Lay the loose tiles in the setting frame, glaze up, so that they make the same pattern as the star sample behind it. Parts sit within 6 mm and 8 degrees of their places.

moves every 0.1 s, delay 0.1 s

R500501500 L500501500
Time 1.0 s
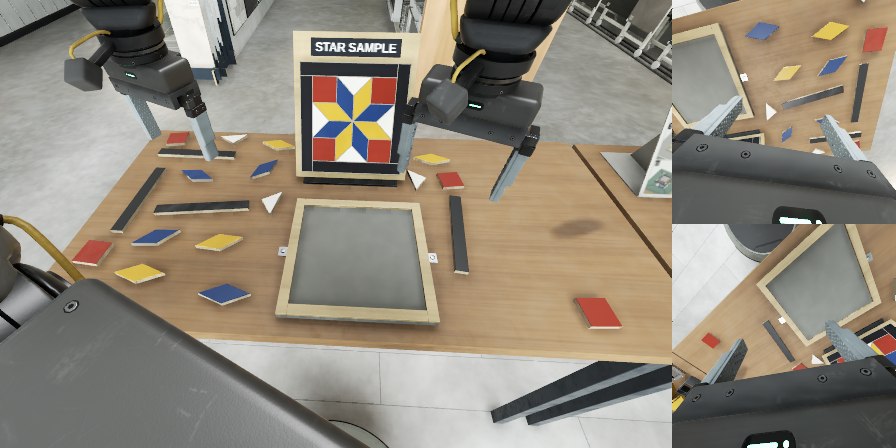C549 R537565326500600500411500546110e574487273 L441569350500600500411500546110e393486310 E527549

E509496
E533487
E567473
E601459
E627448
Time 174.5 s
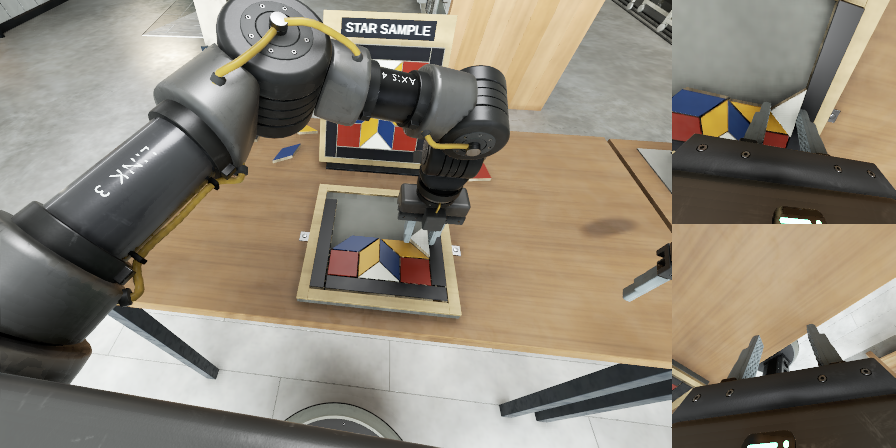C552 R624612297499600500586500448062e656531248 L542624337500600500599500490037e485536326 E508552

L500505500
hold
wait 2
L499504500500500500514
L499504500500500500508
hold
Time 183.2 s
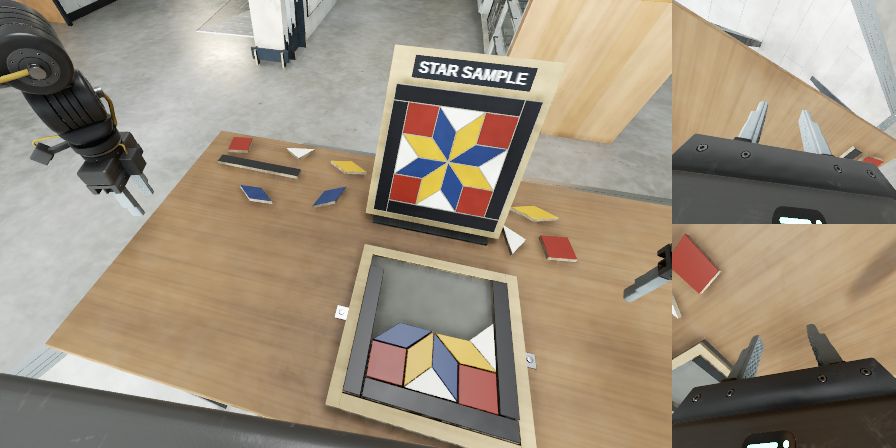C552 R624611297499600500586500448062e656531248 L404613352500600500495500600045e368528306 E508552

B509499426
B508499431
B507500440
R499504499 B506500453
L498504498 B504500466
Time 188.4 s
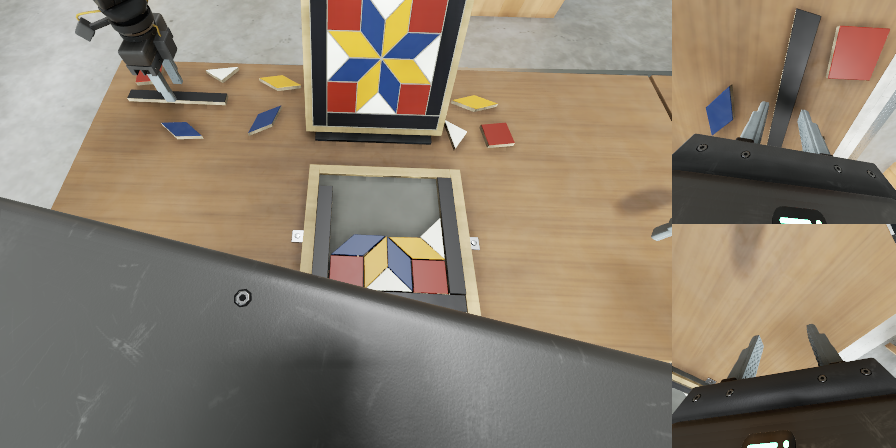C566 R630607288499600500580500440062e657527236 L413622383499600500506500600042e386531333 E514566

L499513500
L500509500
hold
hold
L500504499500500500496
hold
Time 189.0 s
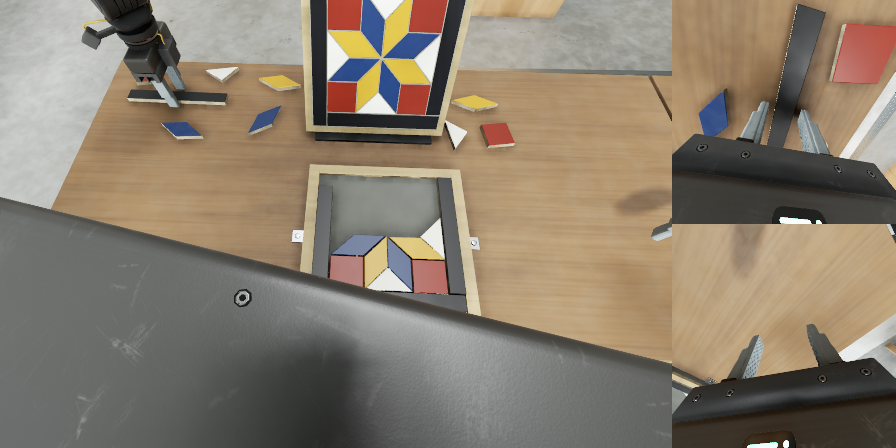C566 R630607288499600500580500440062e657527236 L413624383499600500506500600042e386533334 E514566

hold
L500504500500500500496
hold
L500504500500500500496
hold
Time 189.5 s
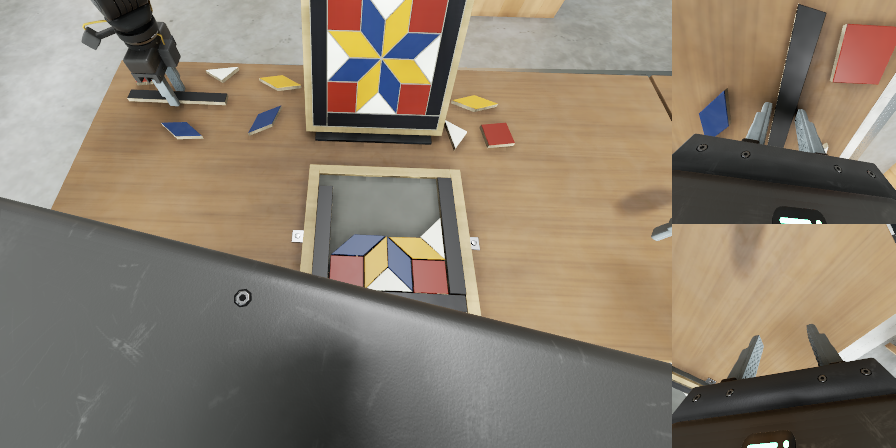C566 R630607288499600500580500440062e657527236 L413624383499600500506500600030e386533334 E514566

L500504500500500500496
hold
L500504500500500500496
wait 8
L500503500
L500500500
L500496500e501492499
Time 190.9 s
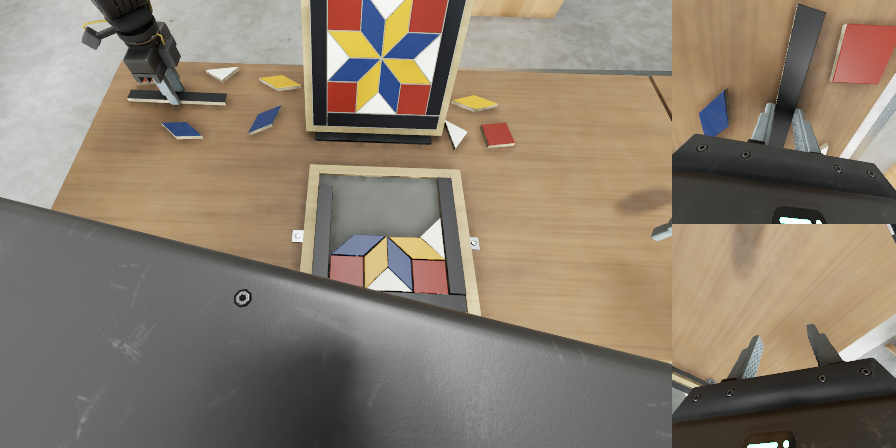C566 R630607288499600500580500440062e657527236 L413624383499600500506500600026e386532334 E514566

L500491500
L501487499
L501484498
L501485497
L501488495
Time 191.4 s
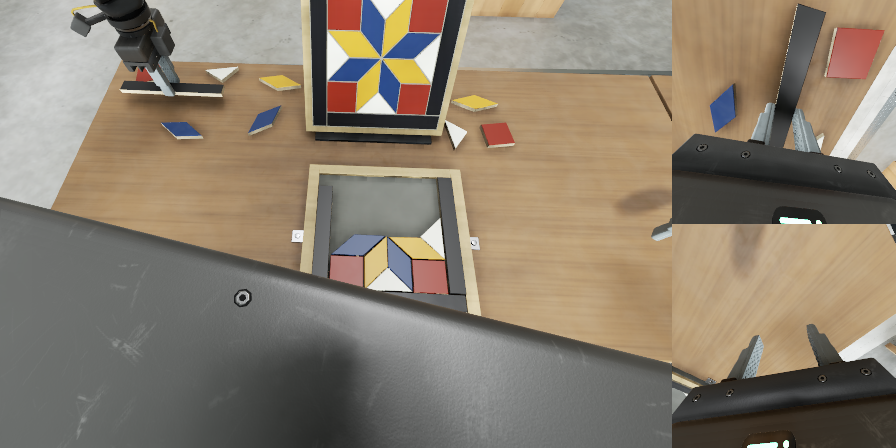C566 R630607288499600500580500440062e657527236 L413616383499600500506500600026e385528332 E514566

L503493491
L504497487
L507500482
L509502478
L513504473
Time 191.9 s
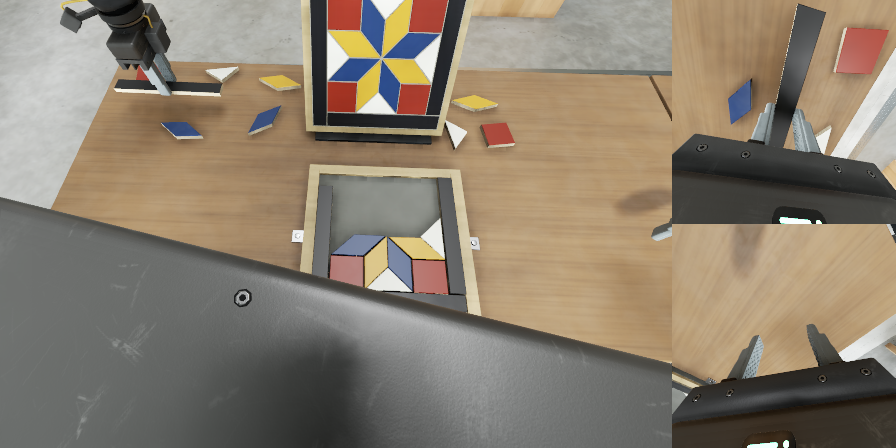C566 R630607288499600500580500440062e657527236 L416613376499600500506500600026e382526329 E514566

L516504470
L521504468
L525503466e499496498
L529504466
L532504467
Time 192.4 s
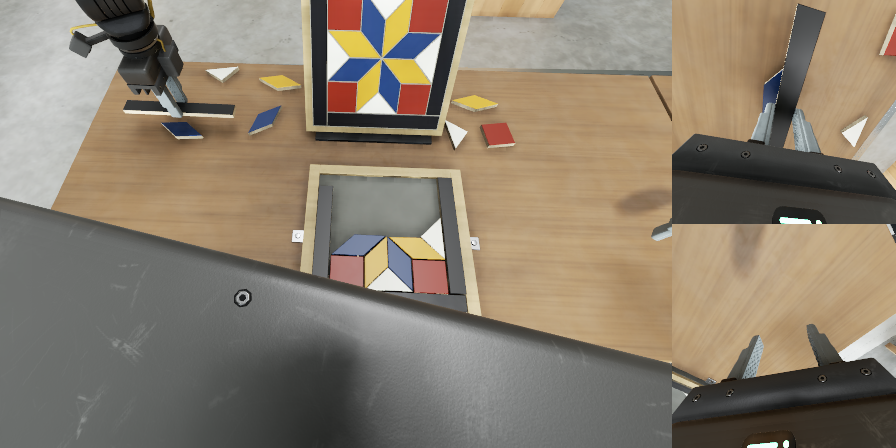C566 R630607288499600500580500440062e657527236 L426613360499600501505499600026e380526327 E514566

L534504470
L536504472
L538504474
L539503476e529492517
L539503478
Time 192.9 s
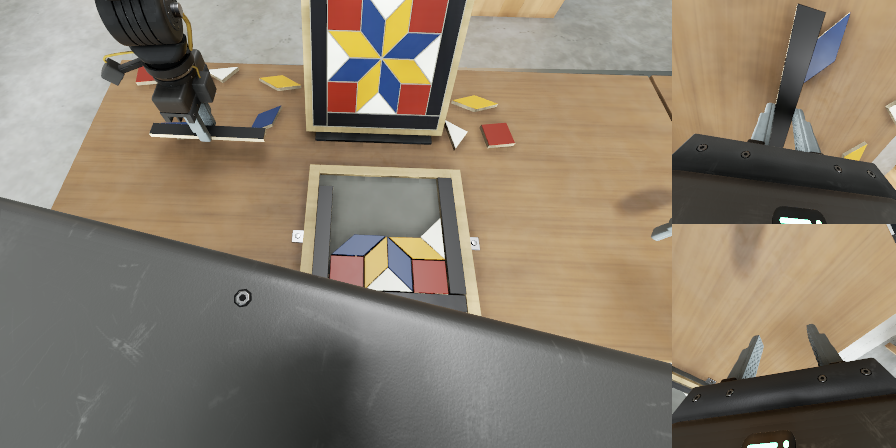C566 R630607288499600500580500440062e657527236 L444614347499600500505500600026e389524334 E514566

L540503479
L541504480
L542503482500499500500e543493517
L542504484
L543503486
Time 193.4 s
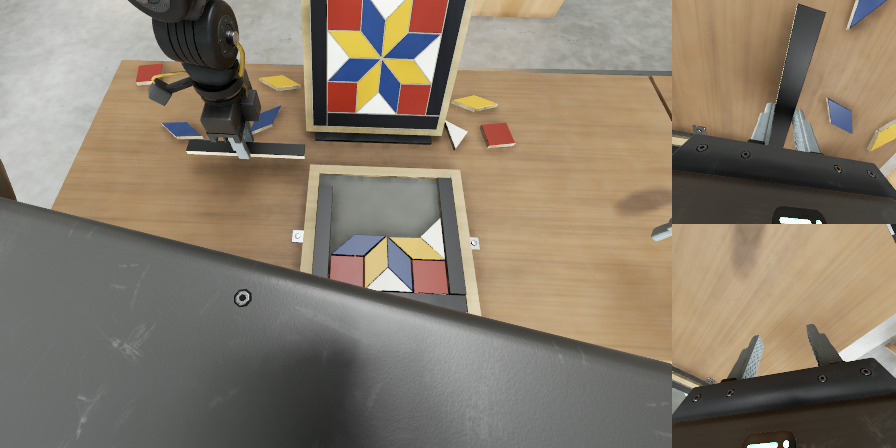C566 R630607288499600500580500440062e657527236 L463613338499600501504499600026e409520342 E514566

L543503487
L543503488e547496509
L542504488
L544504488
L544505490
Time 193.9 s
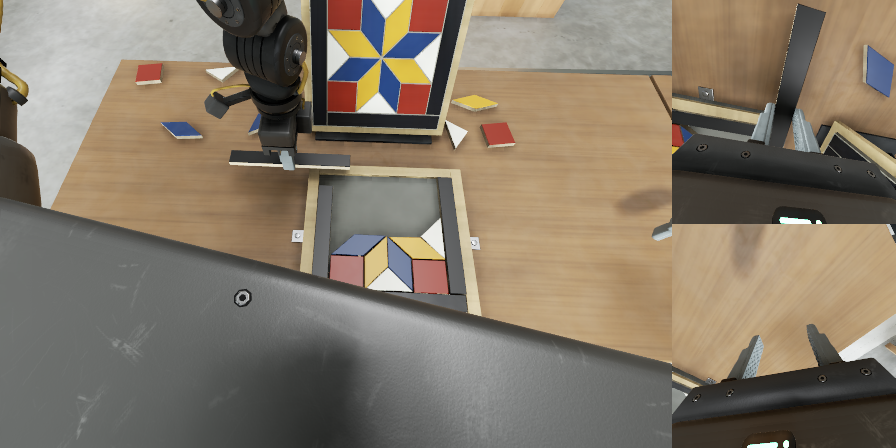C566 R630606288499600500580500440062e657527236 L484613332499600500504500600026e432519347 E514566

L544505491e546499500
L544504493
L543503493
L540503494
L537504494
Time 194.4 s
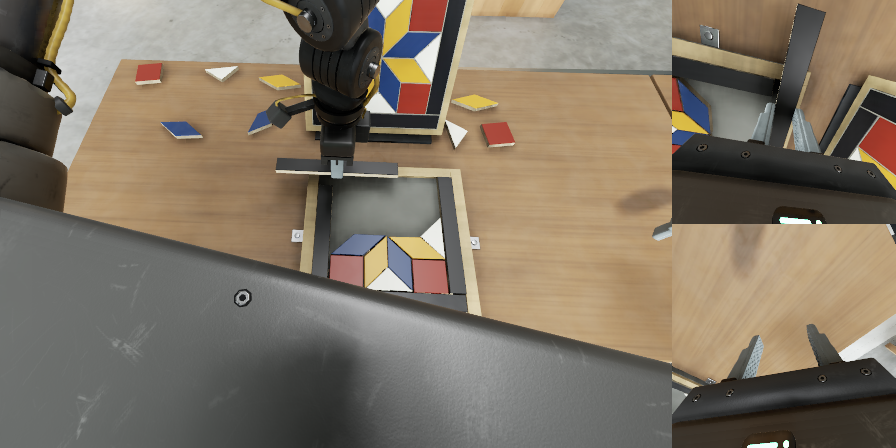C566 R630606288499600500580500440062e657527236 L505613328499600500505500600026e454519346 E514566

L532504495
L528504496
L522505498
L517507499e517501496
L512509499
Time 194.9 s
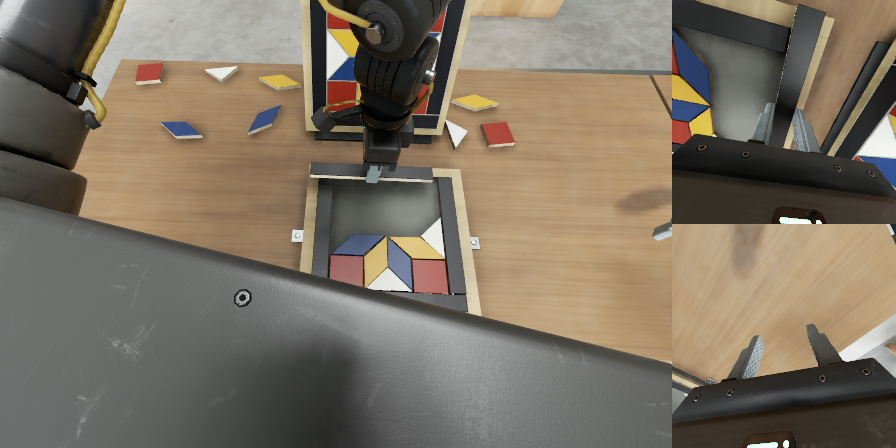C566 R630607288499600500580500440062e657527236 L518614327499600500505500600026e466521343 E514566

L508510499
L504510499
L502509500
hold
L500505500
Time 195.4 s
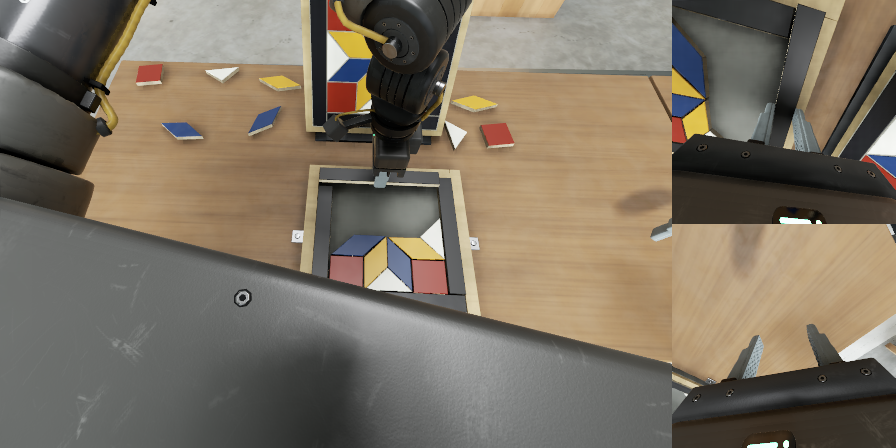C566 R630607288499600500580500440062e657527236 L521618326499600500505500600026e468523343 E514566

hold
L499504500
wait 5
L500505500
L500507500
L500508499
L501509499
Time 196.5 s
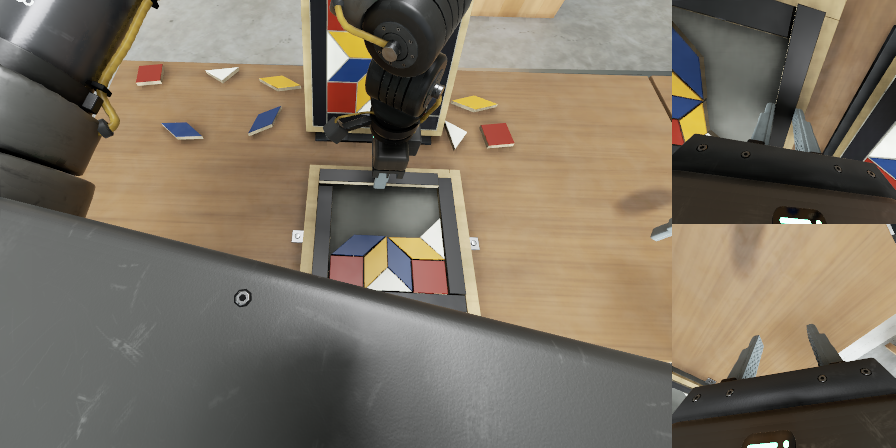C566 R630607288499600500580500440062e657527236 L520619326499600500505500600026e469524343 E514566

L501509499
L500509500
L499508500
L499508500
hold
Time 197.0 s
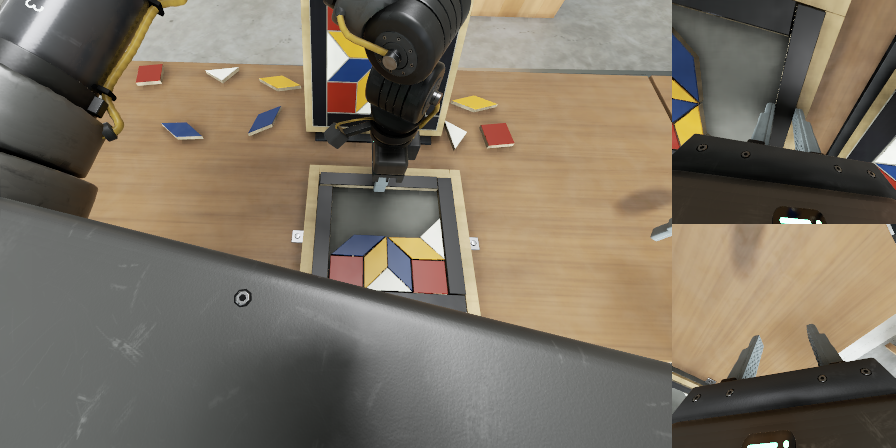C566 R630607288499600500580500440062e657527236 L521621326499600500504500600026e469526344 E514566

hold
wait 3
L500504500500500500515
L500504500500500500508
hold
hold
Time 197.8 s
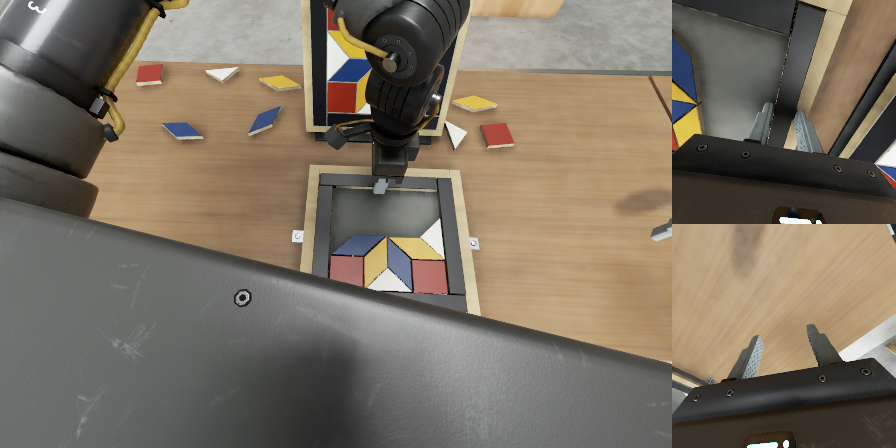C566 R630607288499600500580500440062e657527236 L521622326499600500505500600035e469527344 E514566

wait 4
L500503500
L500501500
L500497500
L499493500
L499491500
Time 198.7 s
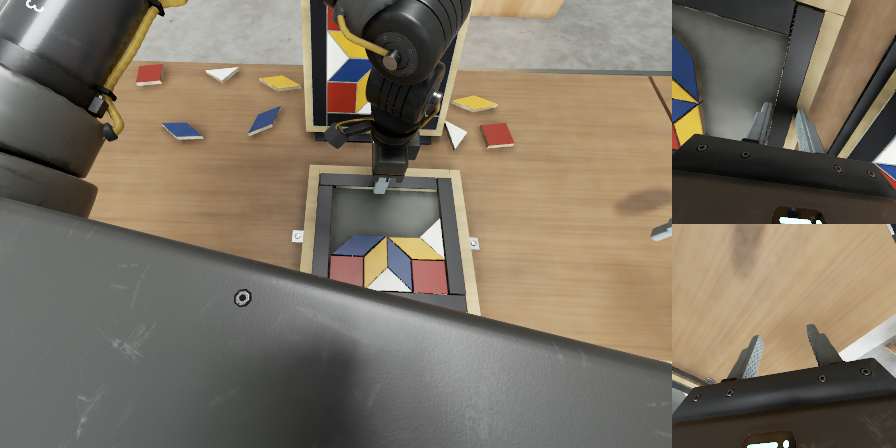C566 R630607288499600500580500440062e657527236 L521620326499600500505500600034e469525343 E514566

L498490500500500500504
L495490500
L490491501500499500500
L482495502500498500500
L475498503e476492504
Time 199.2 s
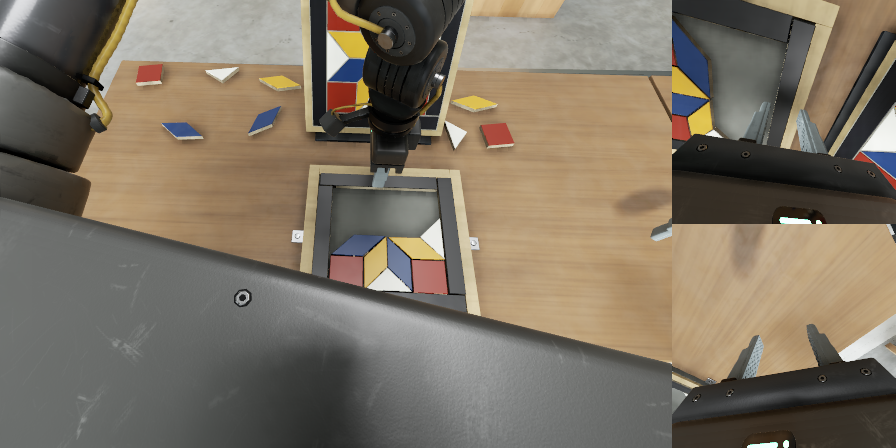C566 R630607288499600500580500440062e657527236 L518613327499600500504500600038e464520344 E514566

L466501504499498500500
L460503505499498500505
L454503507500497500500
L452503509500497500509
L450503512500497500500e450497502
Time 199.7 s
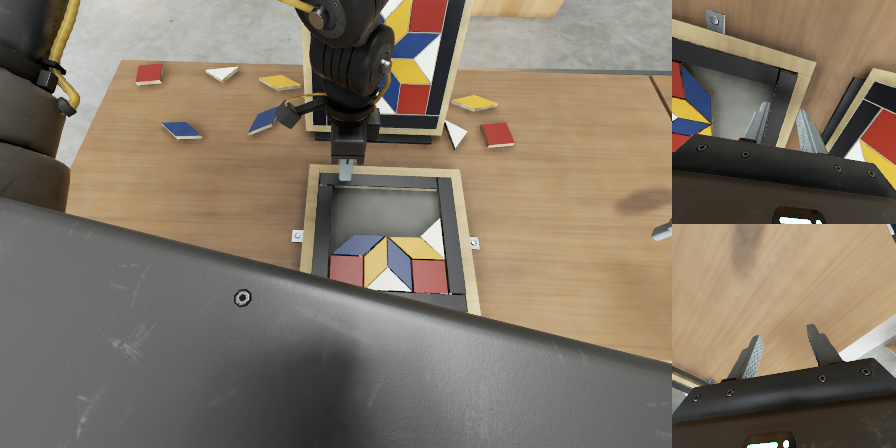C566 R630607288499600500580501440062e657527236 L500612329500600500500500600047e445519347 E514566

L450504514500498500503
L451504516500498500500
L451505519499498501503
L453504524500497501500
L456504527500497500500
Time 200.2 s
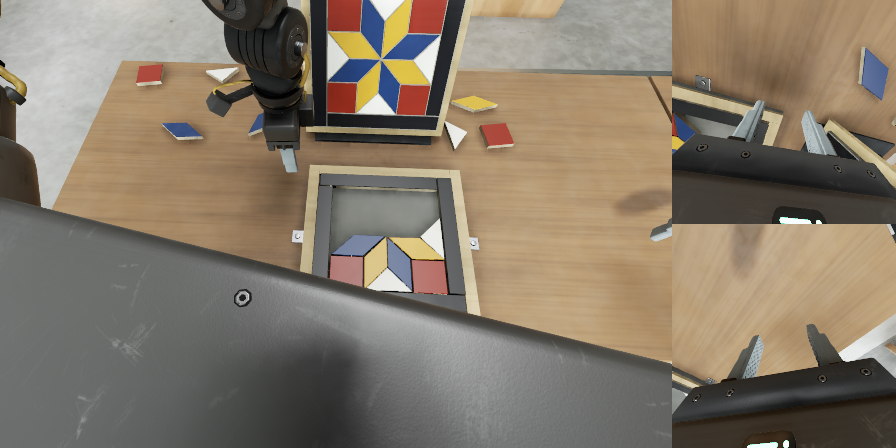C566 R630607288499600500580500440062e657527236 L476612337499600500496500600053e419520345 E514566

L461504533500497500500e459502489
L465504538
L474504544500498501500
L481505548500497500500
L492505550501497500500
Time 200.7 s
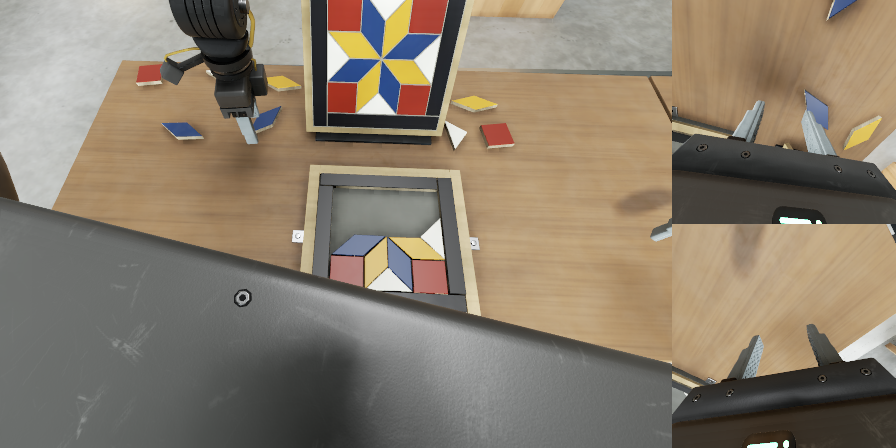C566 R630607288499600500580500440062e657527236 L460612355500600499492501600053e405522341 E514566

L499504551501497500500
L508503551e528500509
L513504550501498500500
L518504546501498500500
L519506540501497500500
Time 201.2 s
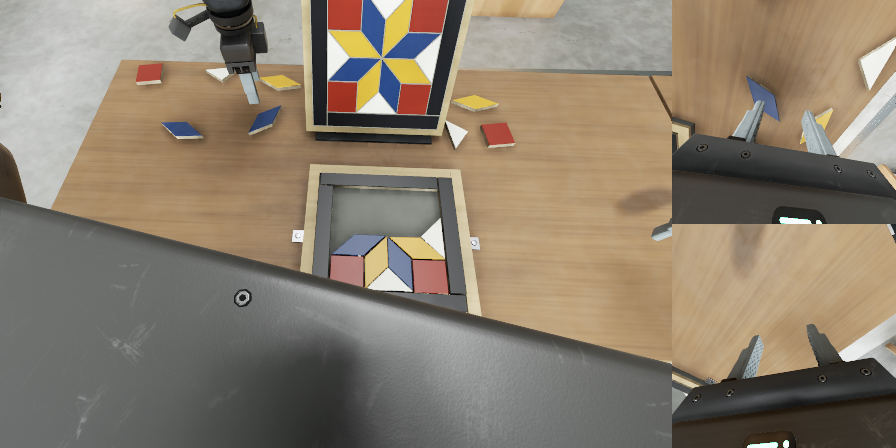C566 R630606288499600500580500440062e657527236 L461612379500600499488501599053e417523345 E514566

L518508533501497500500
L516511526
L512513519
L509514513501499500500
L505514507
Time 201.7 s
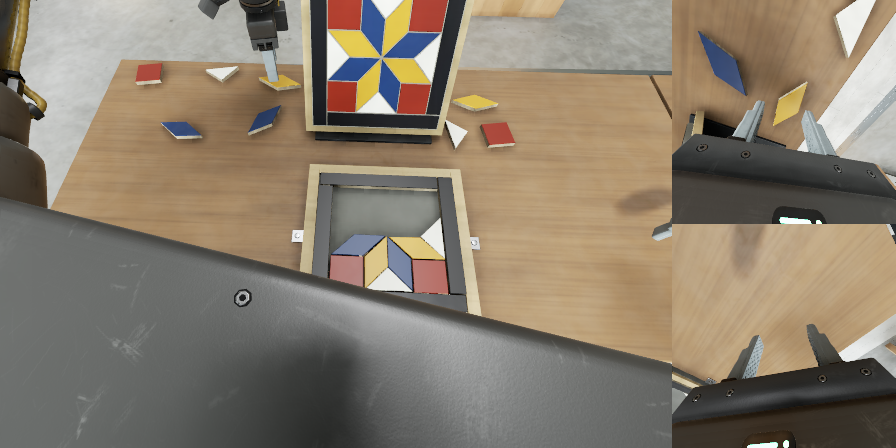C566 R630607288499600500580500440062e657527236 L468615393500600499485501599053e430527349 E514566

L503512503500499500500
L500510501
L500507500
L500505500
hold
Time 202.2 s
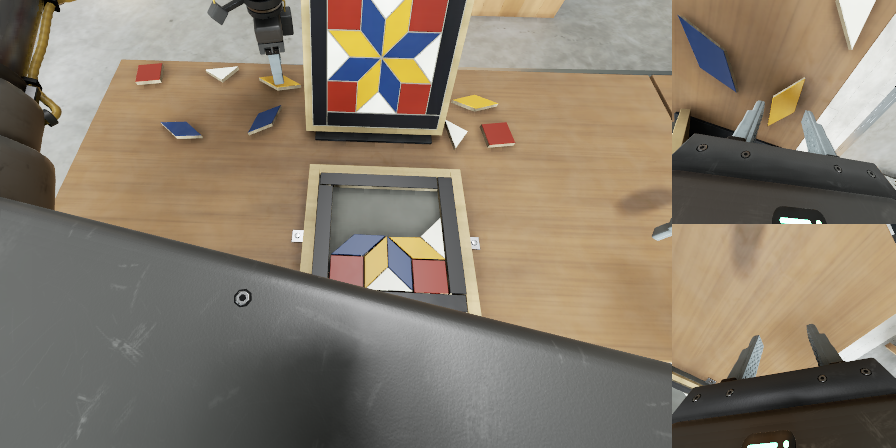C566 R630606288499600500580500440062e657527236 L469618394500600499483501599053e432529349 E514566

L500504500
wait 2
L500505500
L500507500
L499511500501500500500
L499514499
L499517499
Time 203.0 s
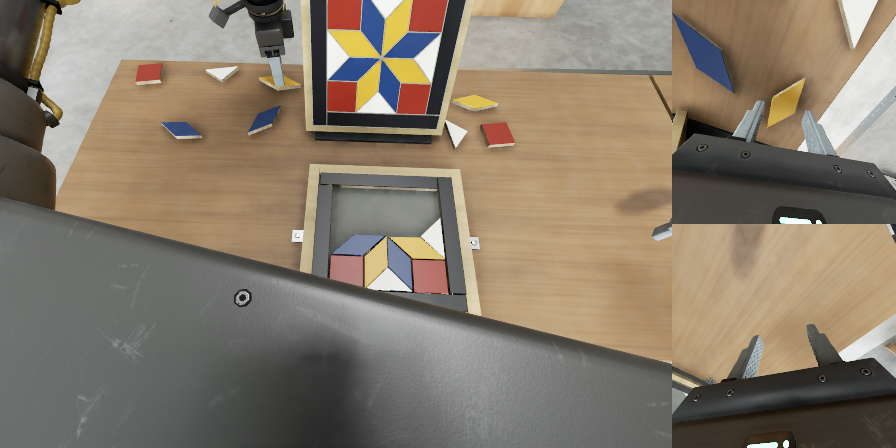C566 R630606288499600500580500440062e657527236 L469620394500600500484500599053e431531349 E514566

L499517500
L500514500
L500509500
L500506500
hold
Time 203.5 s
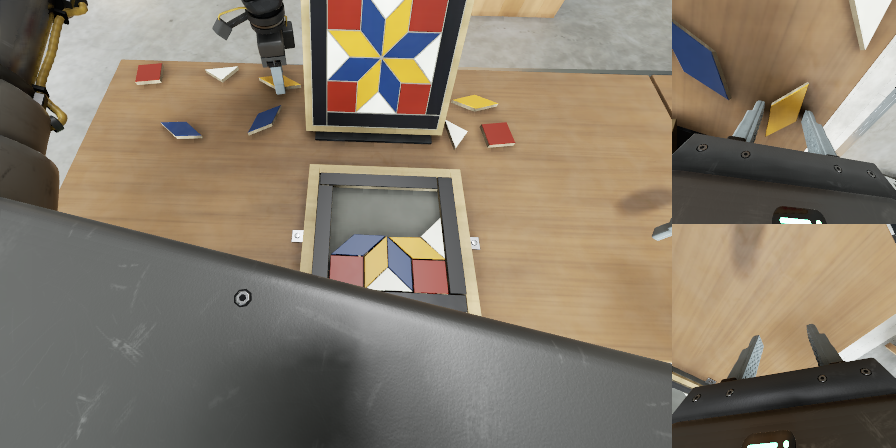C566 R630606288499600500580500440062e657527236 L468624394500600500483500599053e431534350 E514566

L500504500500500500496
hold
hold
L500504500500500500496
hold
L500504499500500500496
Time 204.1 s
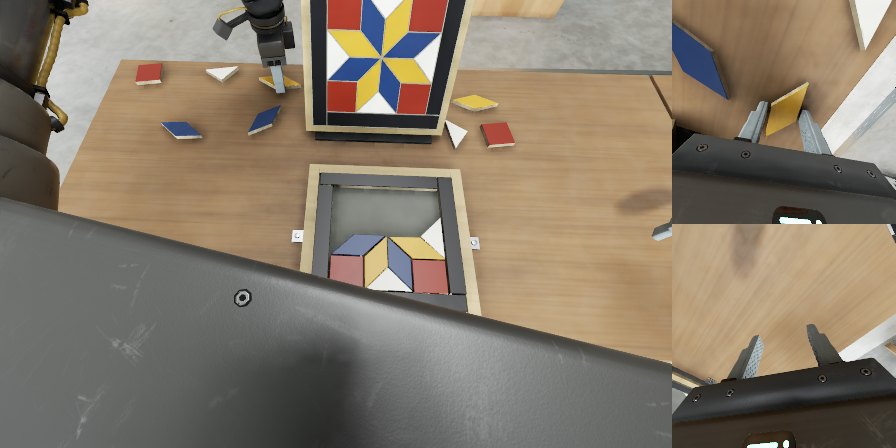C566 R630606288499600500580500440062e657527236 L469624394500600500483500599045e432534350 E514566

hold
L499504500500500500496
hold
L500504500500500500496
hold
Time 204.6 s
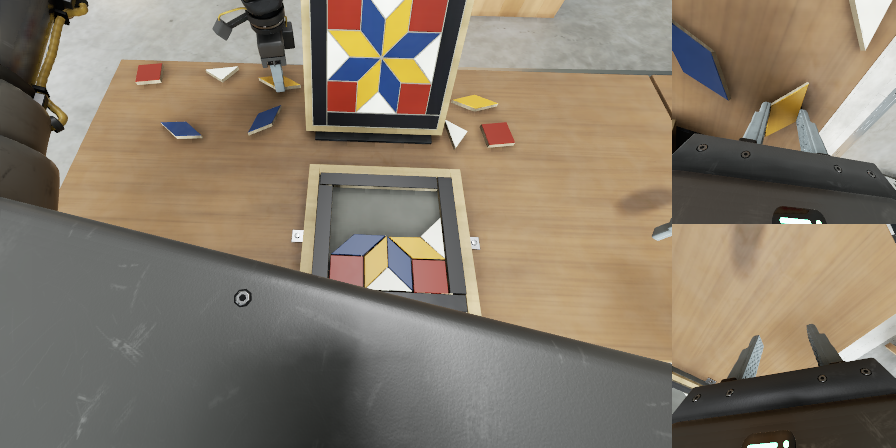C566 R630606288499600500580500440062e657527236 L469624394500600500483500599037e431534350 E514566

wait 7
L500502500
L500500500e500494499
L500495500
L499491500
L499486500
L499485499
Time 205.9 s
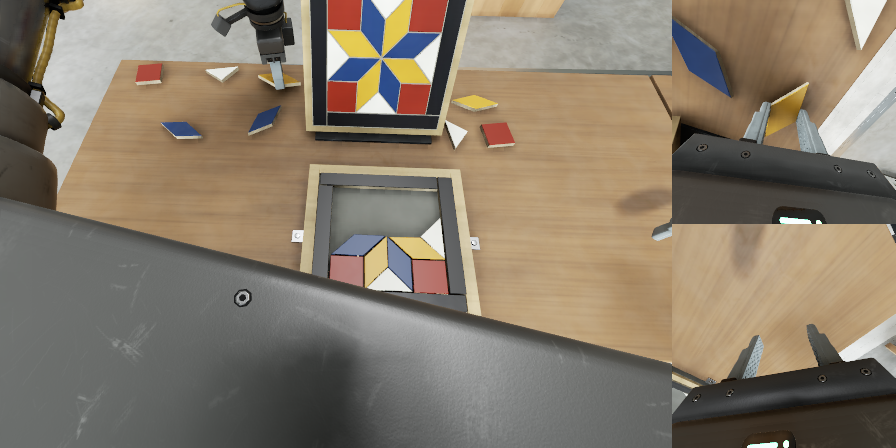C566 R630607288499600500580500440062e657527236 L469621394500600500484500599037e431530349 E514566

L498485496
L497488493
L494493488500501500500
L493497483500502500500
L490501477500502500500
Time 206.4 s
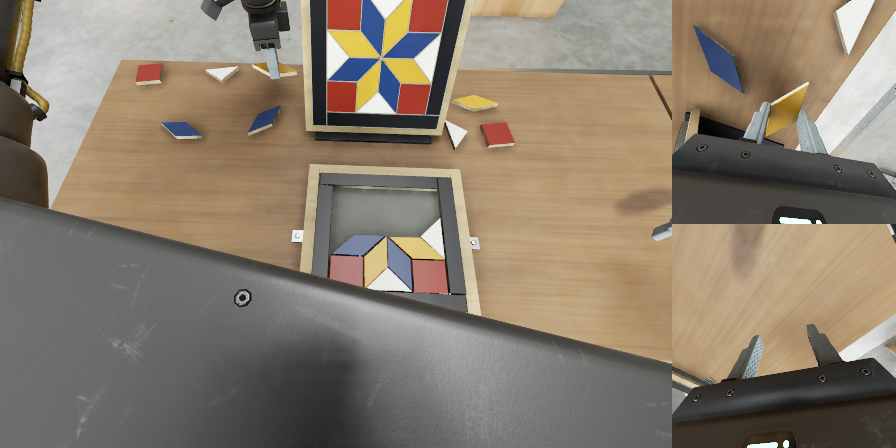C566 R630607288499600500580500440062e657527236 L467614391500600501484499599037e426525348 E514566

L489503471499502500500
L489504465499502500500e471494493
L490504460500502500500
L491505457500502500500
L493505454499502500500
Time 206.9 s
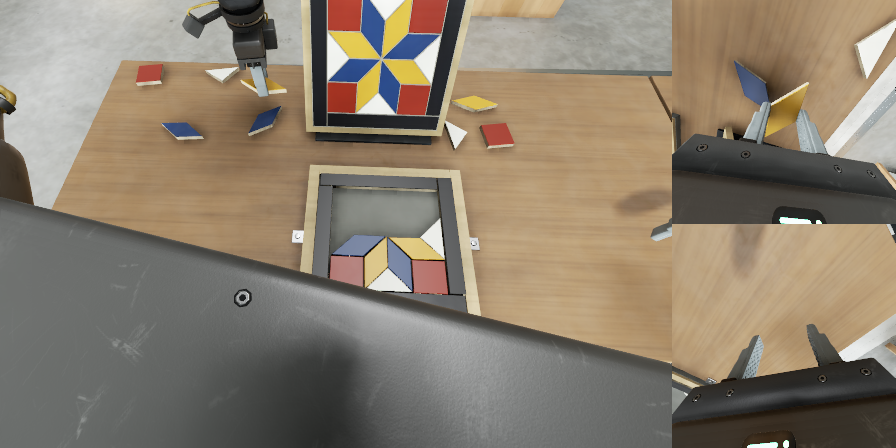C566 R630607288499600500580500440062e657527236 L462614375500600501488499599037e412524344 E514566

L498504455499502500500
L502504455499502500500e490496495
L507504455499503500500
L510503455
L514503456499502500500
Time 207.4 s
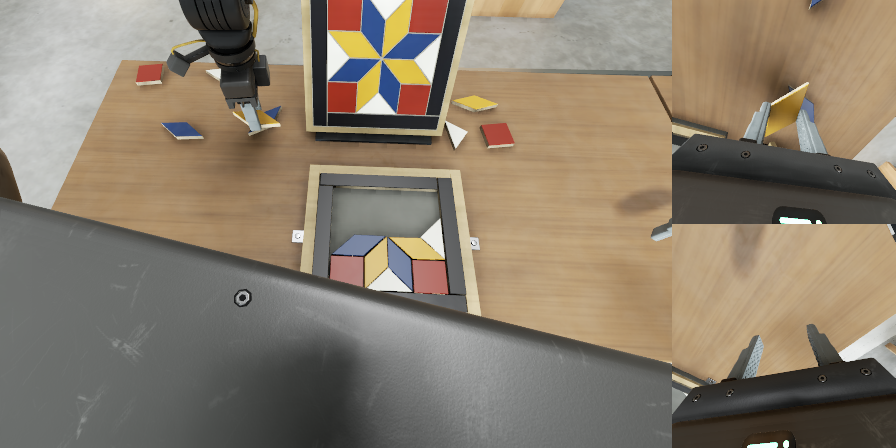C566 R630607288499600500580500440062e657527236 L463614353500600501492499600037e408522342 E514566

L518504458499502500500
L522504459499503500500
L526504461e535493507
L529504462500502500500
L531504464500502500500
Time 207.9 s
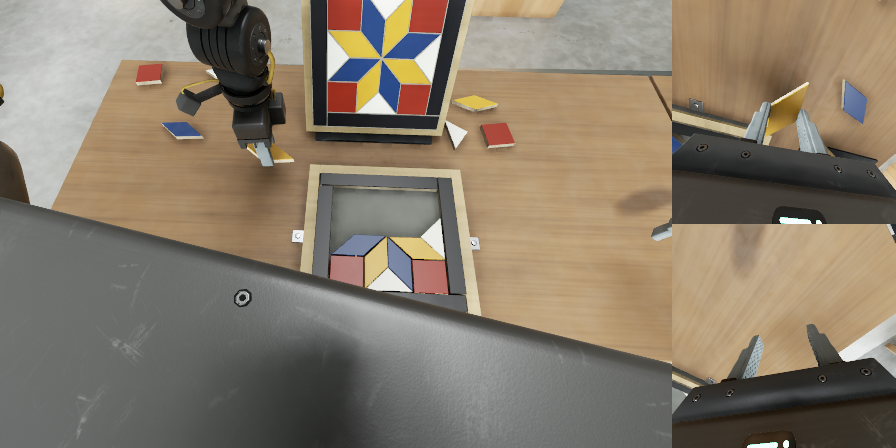C566 R630607288499600500580500440062e657527236 L472614333500600500495500600037e421520345 E514566

L532504467500503500500
L533504470499503500500
L535504472
L537504472499502500500
L538503474500502500500
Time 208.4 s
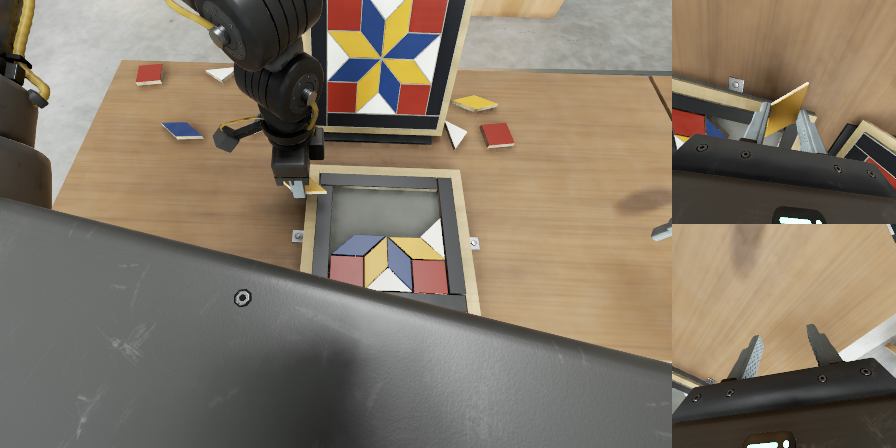C566 R630607288499600500580500440062e657527236 L488614318499600500499500600037e445519347 E514566

L537504476500502500500e550496492
L533504479500502500500
L529505482500503499500
L525506486
L520508489500502499500
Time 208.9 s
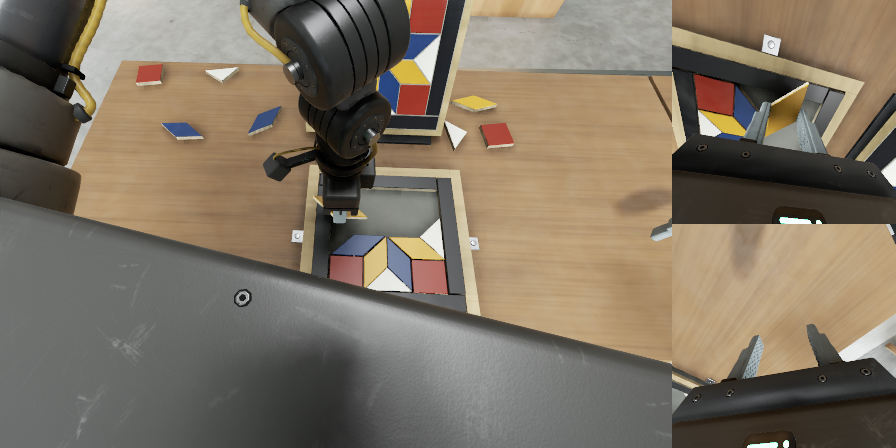C566 R630607288499600500580500440062e657527236 L505614308499600500503500600037e465519343 E514566

L514510492
L509511495500501500500
L505510498
L502509499
hold
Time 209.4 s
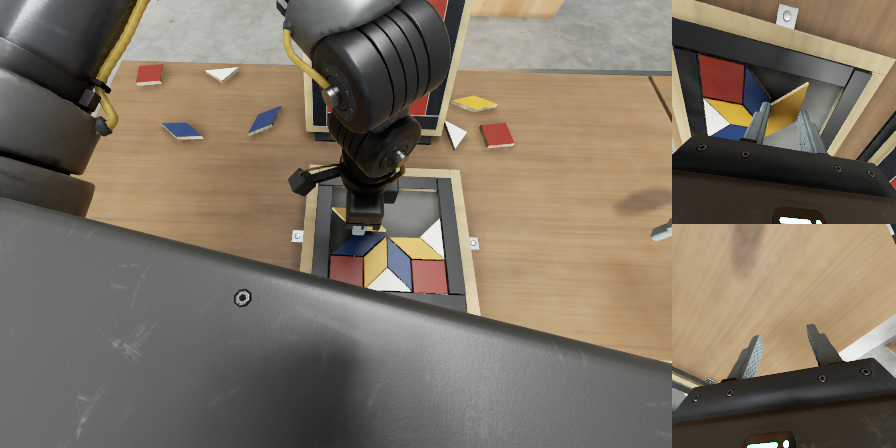C566 R630607288499600500580500440062e657527236 L510617305500600500504500600037e471522342 E514566

L499506500
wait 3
L500504500
hold
L500506499
L500507499
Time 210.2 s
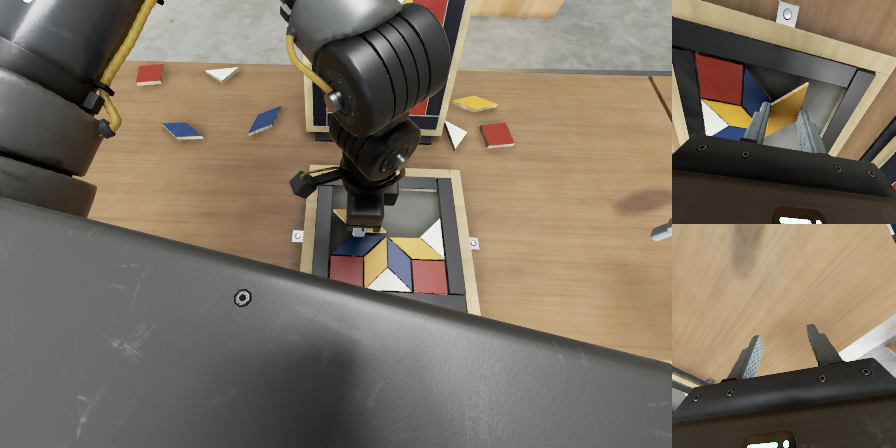C566 R630607288499600500580500440062e657527236 L510618305500600500504500600037e471522342 E514566

L500509500
L500509501
L500509500
L500507500
L500506500
